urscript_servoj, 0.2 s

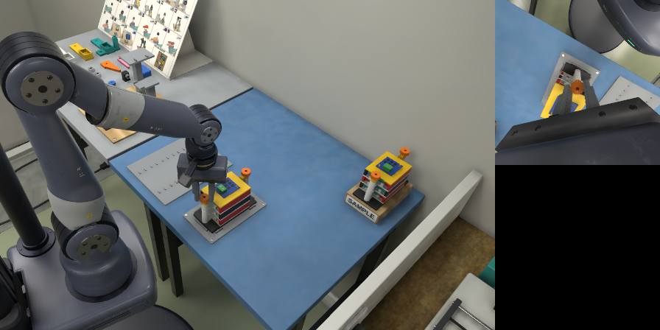R joints -3 6 116 0 58 125, 338 16 107, 0 0 -100, -85 53 0, 24. Torso joints 520. Base. Camera 72 -612 878, 38 61 -70, 87 -49 4
servoj([-0.0550, 0.1090, 2.0252, -0.0012, 1.0054, 2.1874])
rq_move(200)
set_torso([0.520])
set_base([0.000, 0.000, 0.0000])

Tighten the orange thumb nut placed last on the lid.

servoj([-0.0532, 0.1088, 2.0243, -0.0018, 1.0073, 2.4169])
rq_move(254)
set_base([0.000, 0.000, 0.0001])
